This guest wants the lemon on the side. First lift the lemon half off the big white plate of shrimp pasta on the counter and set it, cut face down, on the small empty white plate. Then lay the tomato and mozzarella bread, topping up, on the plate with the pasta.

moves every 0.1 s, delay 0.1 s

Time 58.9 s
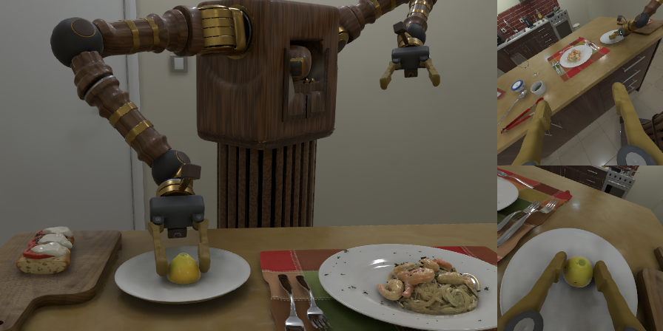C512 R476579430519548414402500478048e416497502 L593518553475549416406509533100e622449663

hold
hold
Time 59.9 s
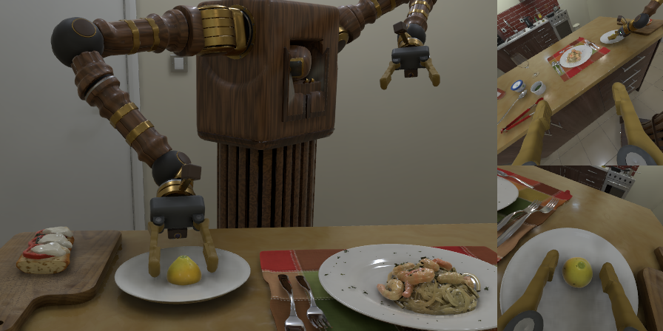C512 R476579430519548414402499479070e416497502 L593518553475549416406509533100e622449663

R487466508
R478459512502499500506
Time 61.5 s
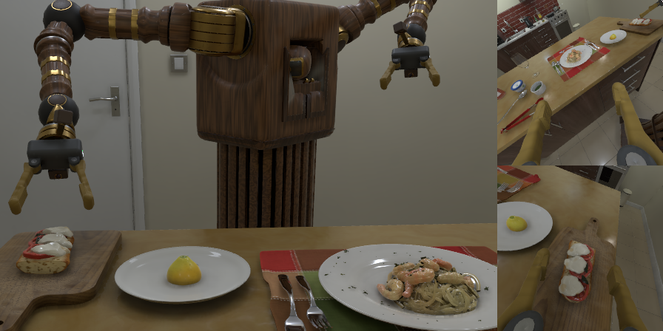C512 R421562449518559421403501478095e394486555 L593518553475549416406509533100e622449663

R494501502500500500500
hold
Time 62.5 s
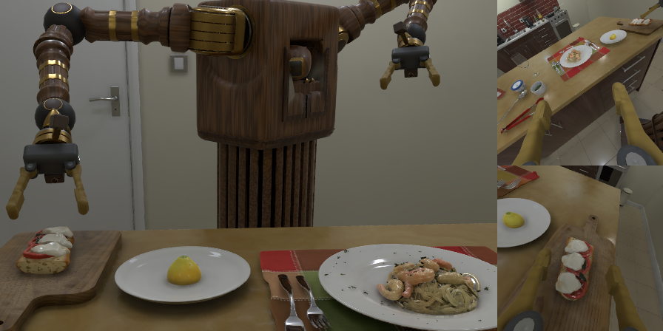C512 R420566448518559421402501478090e394490553 L593518554475549416406509533100e622449663

R503530484
R502525487
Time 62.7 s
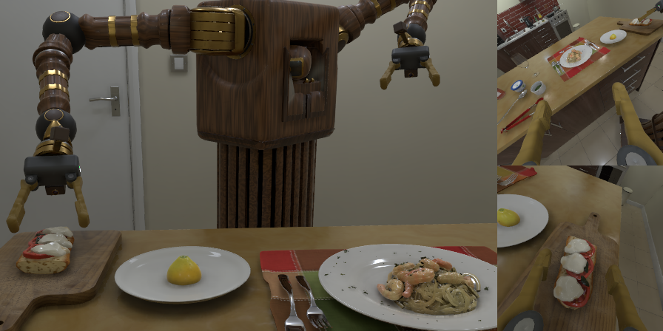C512 R421571445518559421402501479090e394496550 L593518553475549416406509533100e622449663

R501518491
R500512494
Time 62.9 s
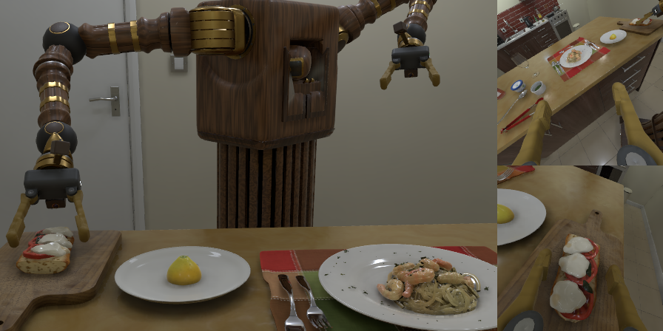C512 R421575443518558421402501479090e395500548 L593518553475549416406509533100e622449663

hold
hold
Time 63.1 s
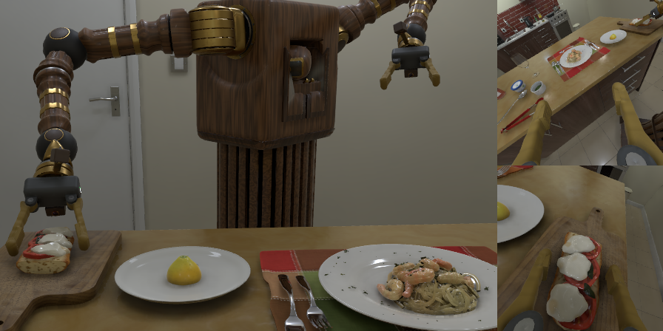C512 R422577442518558421402500479090e395501548 L593518553475549416406509533100e622449663

R499501501
R499501501500501500488
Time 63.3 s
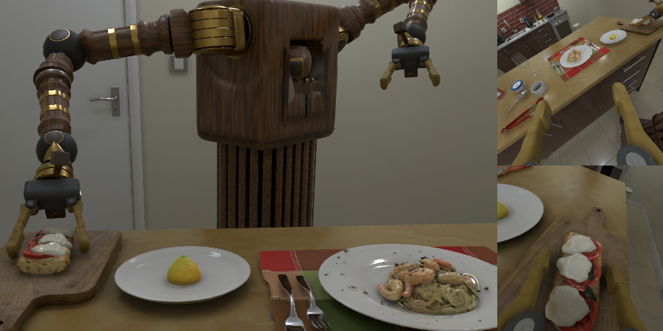C512 R422578441518558421402500479090e395501547 L593518553475549416406509533100e622449663

hold
hold
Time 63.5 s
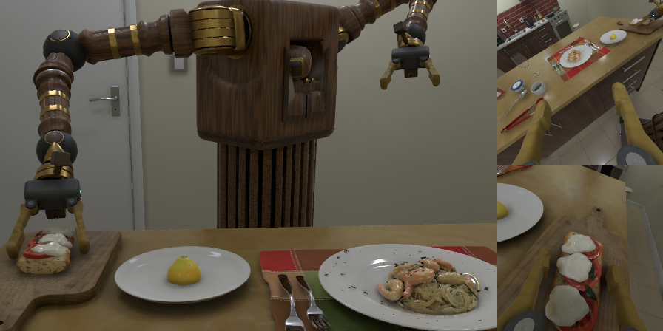C512 R422578441517558421402500479080e395502547 L593518553475549416406509533100e622449663

hold
R499499501500500500477
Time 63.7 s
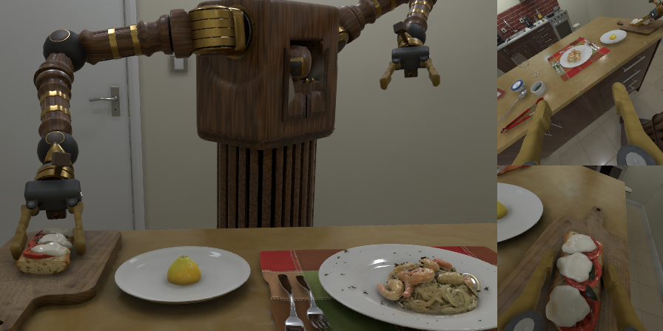C512 R422578441517558421402500479078e395502547 L593518553475549416406509533100e622449663

hold
hold
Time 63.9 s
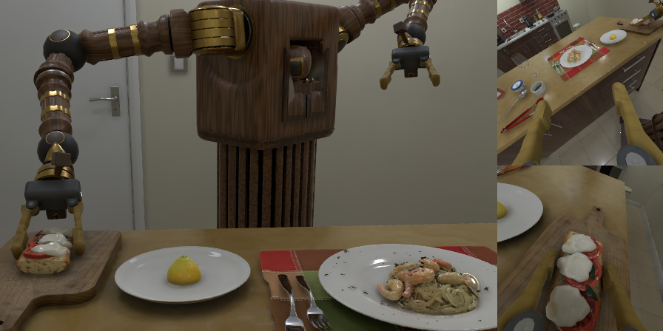C512 R422578442517559421402500479060e395501547 L593518553475549416406509533100e622449663

hold
hold
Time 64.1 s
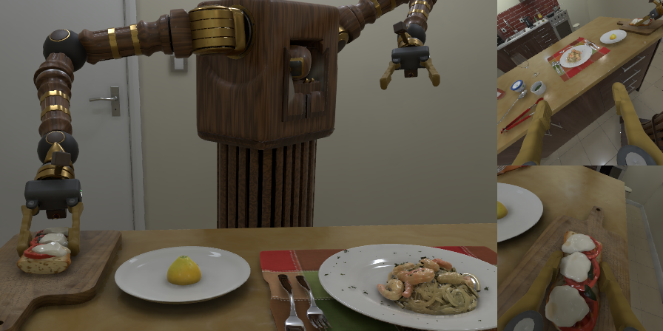C512 R422578442517559421402500479057e395501547 L593518553475549416406509533100e622449663

hold
R499493500
R501485500
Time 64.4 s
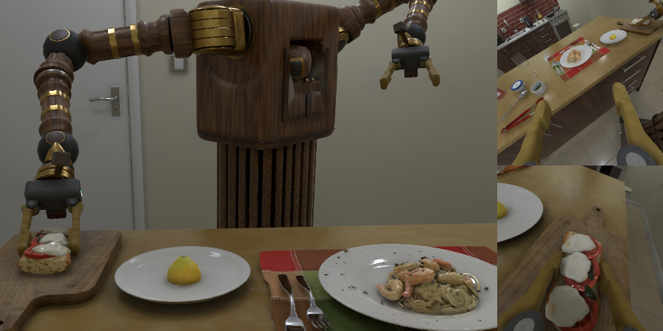C512 R422578442517559421402500479057e395501547 L593518553475549416406509533100e622449663

R509475500
R519467500500501500500e501464475
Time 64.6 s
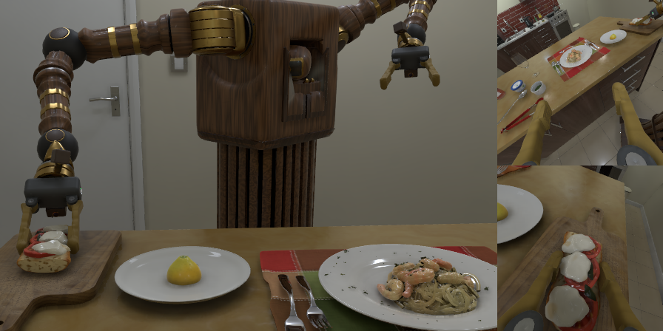C512 R422575441517559421402500479057e395498547 L593518553475549416406509533100e622449663

R534465499501505501500
R548467498501509502500
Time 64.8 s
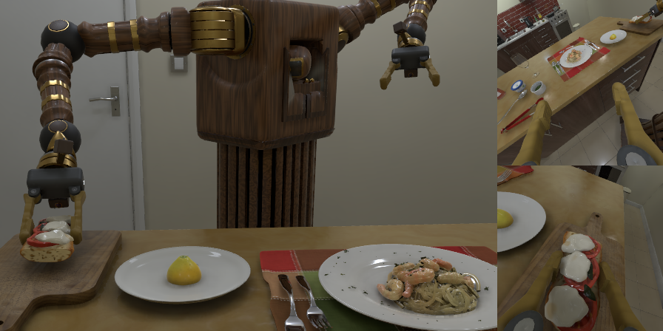C512 R425570441516559421402500480057e395491545 L593518553475549416406509533100e622449663

R559474498501512502500
R564481499501514502500
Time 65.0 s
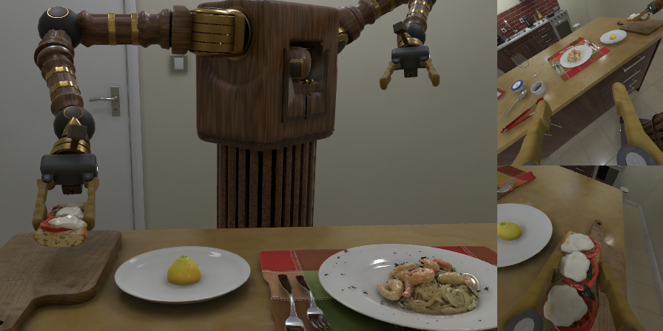C512 R434564440511559420401499485057e396487540 L593518553475549416406509533100e621449663

R565487500501514503500
R566490500501514503500
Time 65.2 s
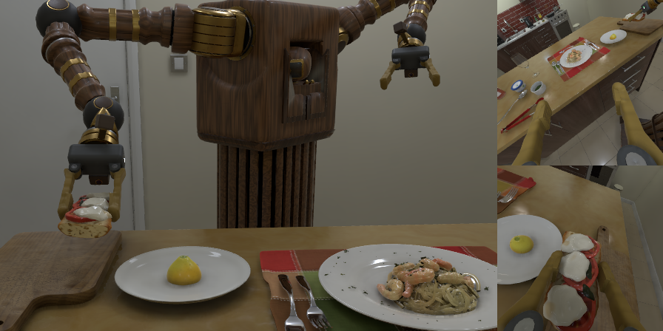C512 R444561440504560420400498493057e398487532 L593518553475549416406509533100e621449663

R566493499502514503500
R567494499501515503500
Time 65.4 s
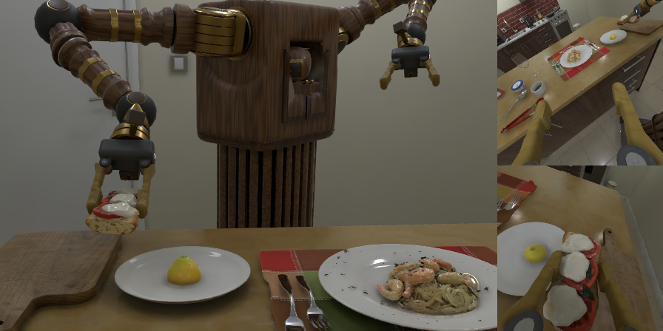C512 R455560440497561421400496501057e402489522 L593518553475549416406509533100e621449663

R567495499501515503500
R567497499501515503500
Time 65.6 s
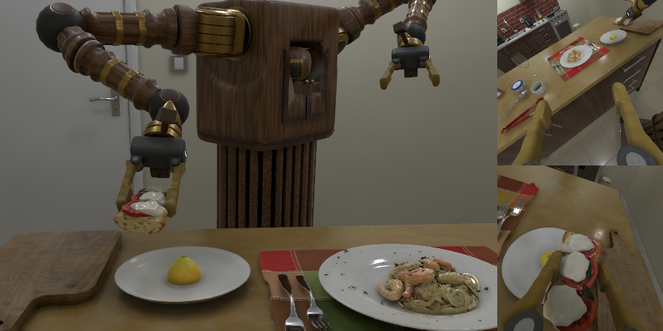C512 R466559439490562422401495509057e410492510 L593518553475549416406509533100e621449663

R567498499501515503500
R567499498501515503500
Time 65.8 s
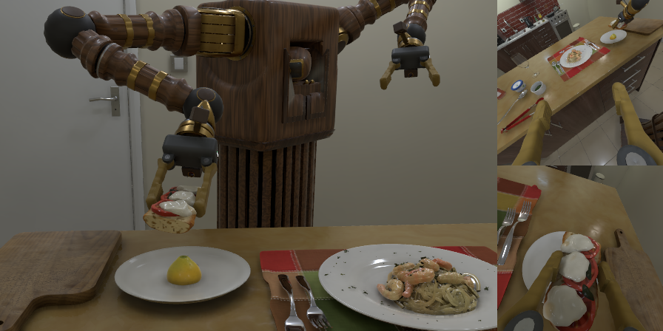C512 R478559439482562423402493517057e421493498 L593518553475549416406509533100e621449663

R568500499501514504500
R568501499501514504500
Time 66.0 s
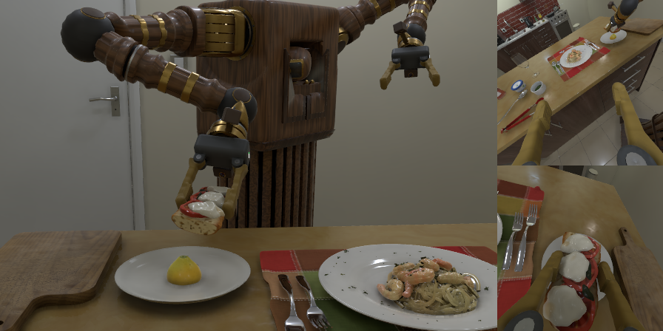C512 R489559438475562426404492526056e434493488 L593518553475549416406509533100e621449663

R569502500501514503500
R569504500502514503500
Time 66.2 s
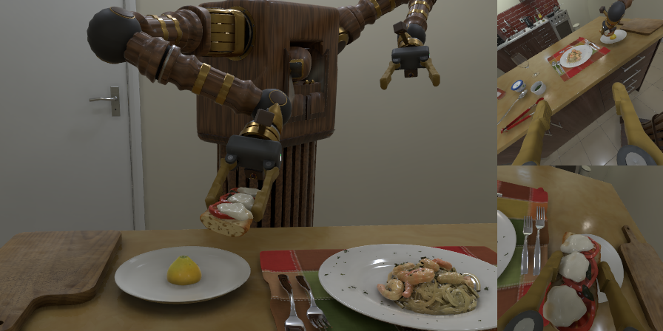C512 R500560438468562428406489533056e449494481 L593518553475549416406509533100e621449663

R568506501502514503500
R568507501502514502500e605517495
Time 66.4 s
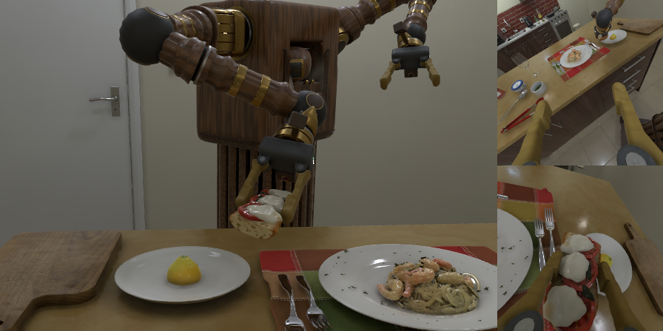C512 R511561437461562432409487541056e464494478 L593518553475549416406509533100e621449663

R568509501501514502500e602523506
R566511502501514502500e600525516
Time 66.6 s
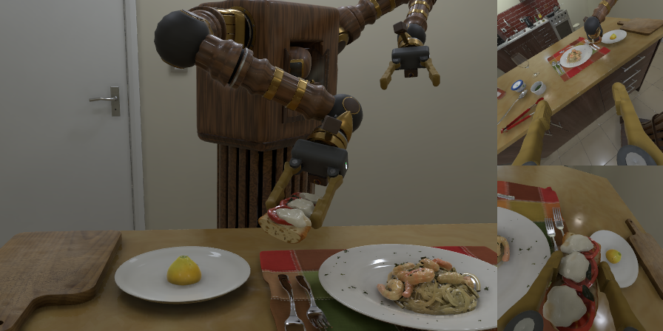C512 R522562437454562436413485548056e479497477 L593518553476549416406509533100e622449663

R558513503501511502500
R547514503501508501500
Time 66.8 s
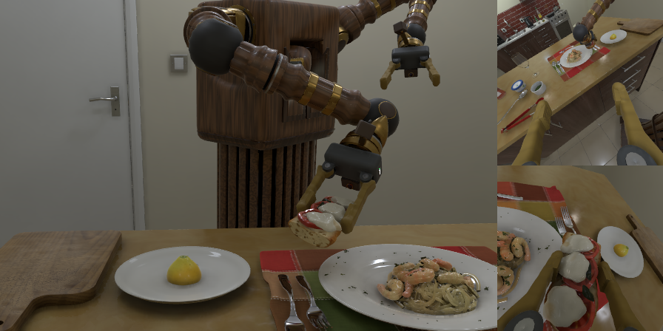C512 R533564437448561440418484555056e492500480 L593518553476549416406509533100e622449662

R533511502
R520509502
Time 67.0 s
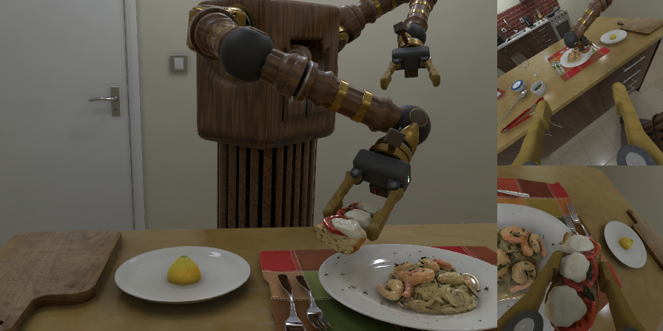C512 R541566437444561444421482559056e501502482 L593518553475549416406509533100e622449662

R510506501
R505503501
